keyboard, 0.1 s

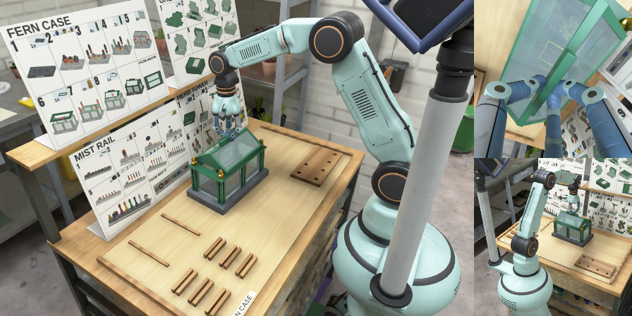R -31 591 983, 2 100 -4, -81 4 59, 5, tips 0 -18 146, 4 5 146, -6 5 144. Base. Camera 810, 0 57 82, 100 0 0

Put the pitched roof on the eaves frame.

-
